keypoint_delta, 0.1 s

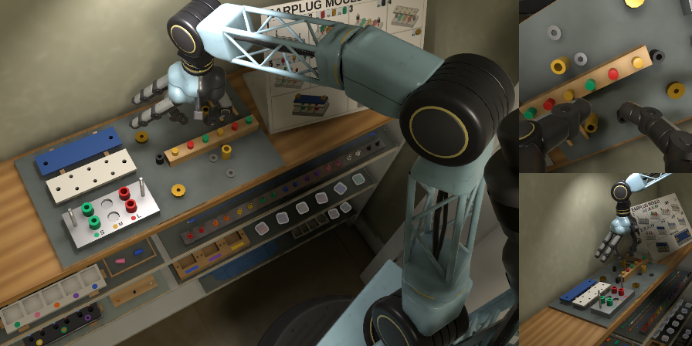R -16 996 703, 1 100 1, -100 1 -3, 31, tips 0 -28 176, 30 125 157, 0 26 178, -30 125 157. Camera 1108, 11 86 50, 99 -12 0

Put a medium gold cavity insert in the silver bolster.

R508501510498500507500500492t500499500i500500500m500499500r500500500
